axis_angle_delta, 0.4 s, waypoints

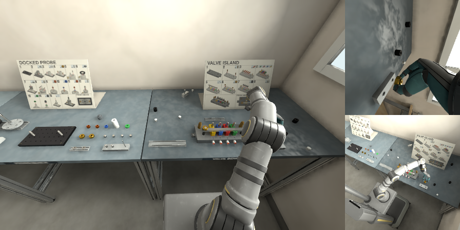R 389 -359 58, -68 1 -74, 0 -100 -1, 11, tips 13 23 104, 13 56 105, 5 37 56. Base. Camera 22 155 552, 72 -2 -70, -3 -100 0

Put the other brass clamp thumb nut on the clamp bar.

position: 0.0 0.0 0.5; rotation: 0.33 -0.88 0.36 19.5; gripper: 0.0; thumb: 0.0 0.7 -0.1; index: 0.1 -0.6 -0.1; middle: 0.0 0.0 -0.1
base: 0.0 0.0 0.0
